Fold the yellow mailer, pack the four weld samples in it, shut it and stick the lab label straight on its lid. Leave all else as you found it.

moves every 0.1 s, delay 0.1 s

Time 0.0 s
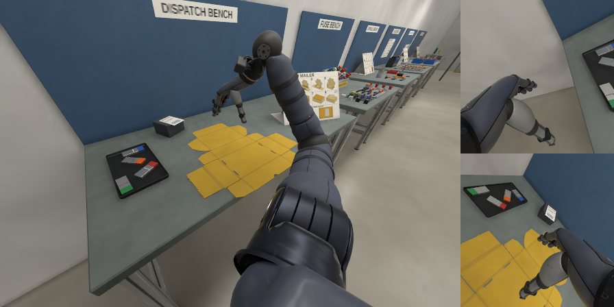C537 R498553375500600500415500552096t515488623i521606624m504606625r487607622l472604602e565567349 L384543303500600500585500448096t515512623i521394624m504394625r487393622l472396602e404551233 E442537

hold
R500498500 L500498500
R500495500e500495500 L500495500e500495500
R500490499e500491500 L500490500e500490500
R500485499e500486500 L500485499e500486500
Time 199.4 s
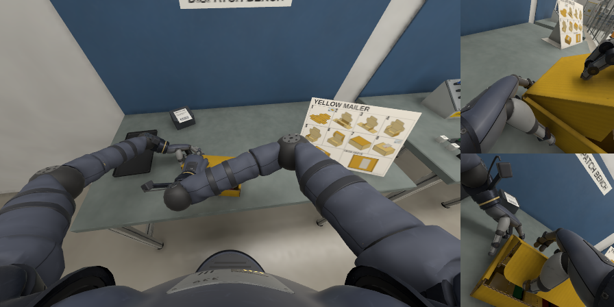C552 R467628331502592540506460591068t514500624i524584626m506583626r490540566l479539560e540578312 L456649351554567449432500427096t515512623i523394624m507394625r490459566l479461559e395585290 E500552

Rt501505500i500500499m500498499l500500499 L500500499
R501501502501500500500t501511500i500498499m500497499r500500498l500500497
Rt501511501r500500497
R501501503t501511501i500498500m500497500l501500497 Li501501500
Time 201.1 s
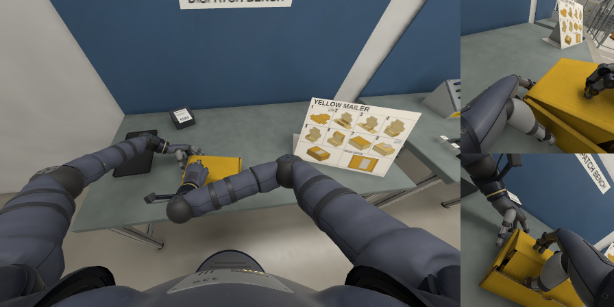C552 R466635326501593536505464593052t515510624i524577625m507577625r490542559l479541553e543593305 L456649351554567449432500427096t515512623i524397625m507394625r490459566l479461559e395585290 E500552

R503504496483500501500t500501500i500503500m499500500r500500501l501500501 Li501496498
R505504492483500501500t500499500i500504500m499502500r500499504l500500503
R505505493483500501500t500489500i500513500m500512500l500500504 Li500494497
R502505495483500501500t500489500i500512500m500513500r500500504 Li500494497
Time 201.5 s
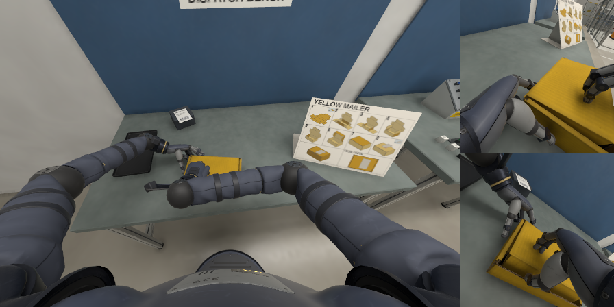C552 R468636323500599513506487599054t515512624i524581625m506581625r490541561l479541555e547597304 L456649351554567449432500427096t515512623i524396625m507394625r490459566l479461560e395585290 E500552

R501508498487500500500i500509500m500512500r500500502l500500502 Li500494497
R501509501492500500500m500510500r500500502e503499501 Li500497499
R501507502495500501500m500507501l500499501e503497503 Li500499500
Rm500505501r500500502
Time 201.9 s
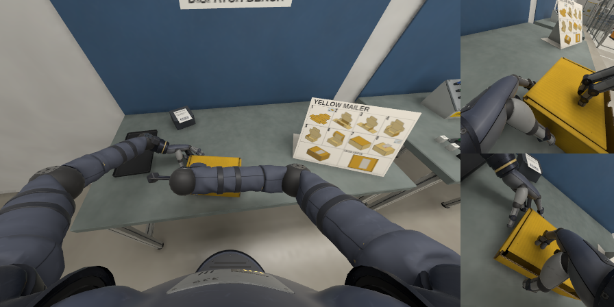C552 R468639322500600496505504600075t515502624i524592625m506592624r490541564l478541557e547597304 L456649351554567449431500427096t515512623i524394624m507394625r490459566l479461560e395585290 E500552

R501504501499500500500r500499501l500499501 Li500501500
Rr500499501
hold
Rl501500501
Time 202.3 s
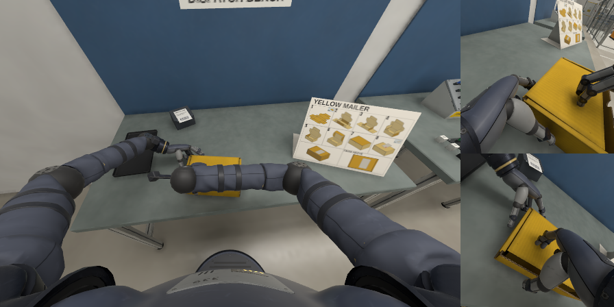C552 R468639322499600496505504600076t515502624i524592625m506592624r490540566l478540559e547596304 L456648351554567449431500427096t515512623i524395624m507394625r490459566l479461559e395585290 E500552

R501501501t500504500i500496500m500499501l501499501
R504484502499498500500i500497500e504483511
R508464504499496500500t500508500i500496500m500496500r500500497l500500498e509471518
R518461507500491500500t500509500i500496500m500494499l501500497e523474515
R528471509500485500500t500502500i500497500m500498500r500500501l500500501e540482510
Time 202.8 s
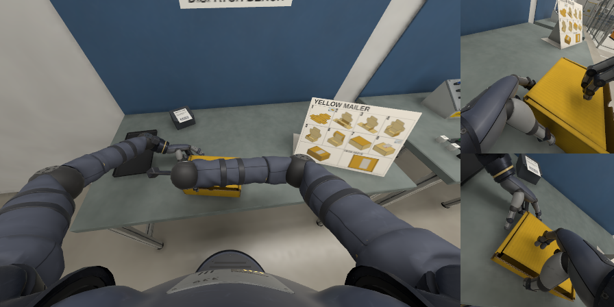C552 R470629323500600496501504600066t515508624i524588625m506590625r490540564l479539558e553588309 L456649351554567449432500427096t515512623i524395624m507394625r490459566l479461559e396585290 E500552

R533478512500482501500t500501500m500499500e549484506
R534481513500481501500t500504500i500497500m500497500r500500501l500500501e550484502
R534481513500481500500t500501500m500498500r500500501l500500501e550482499
R533481512501481500500t500502500i500495500m500495500 L500500500
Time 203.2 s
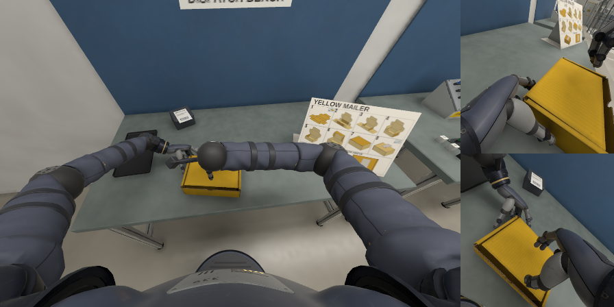C552 R484620328500600496473504596058t515512624i524584625m506586625r490540566l478539559e574581311 L456649351554567449431500427096t515512623i524395624m507394625r490459566l479461560e395585290 E500552

R533481512501481501500m500495500 L503500499
R534482512500482501500t500503500i500496500 L509500499
R534482512500482500500t499500500i500499500m500500501l501500500 L517500499
R534482512500481500500t500505500i500497500m500499500r500500498l501500499 L524500499
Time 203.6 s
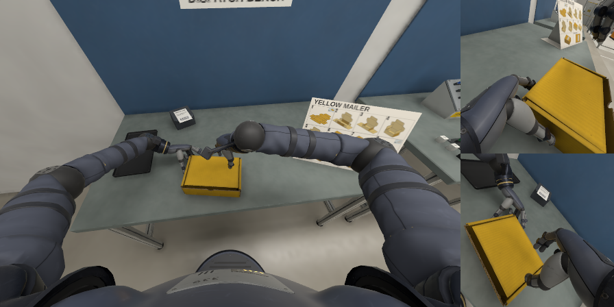C552 R499611334501600497447502585052t515514624i524580625m506581625r490540567l478539560e594573306 L459649351554567449432500427096t515512623i524395624m507394625r490459566l479461559e396585291 E500552

R534482512500481501500t500502500m500498500r500500499 L527500499
R534482513501482501500i500499500m500498500 L528499498
R533482512501482500500t500506500i500497500m500496500r500501499l500501499 L528499497
R533482511501481500500t500504500i500496500m500495500r500500501l500500501 L528500498
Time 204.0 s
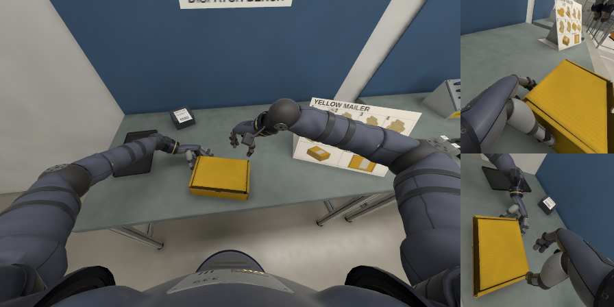C552 R514603340500600499426501567048t515516624i524578625m506580625r490540566l479539559e609567299 L471649350554567449431500427096t514513623i524395624m507394625r490459566l479461560e399586293 E500552

R533482511500481500500m500495500r500500501l500500501 L528500499t501498501
R534482511500481501500t500501500i500499500m500499500 L527499498
R534482511501481501500t500506499i500498499m500498499r500500498l500500498 L523499498
R533483511501482500500t500499500i500500501m500499500r500501500l501500500e509490493 L519500499t502498501
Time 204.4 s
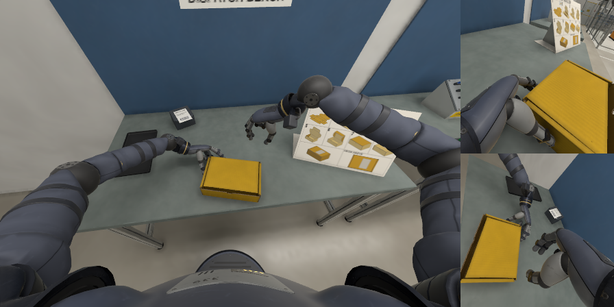C552 R529595345500600500410500543040t515520624i524574625m506575625r490540566l479539560e616564293 L483648350554567449431500427096t514512623i524395624m507394625r490459566l479461560e403587295 E500552

R521489507500488500500t500503500i500498500m500497500r500500499l500500499 L511500500
Rt500499501m500499501r500500501l500500501
Rt500502500m500499500
Rt500499500m500499500
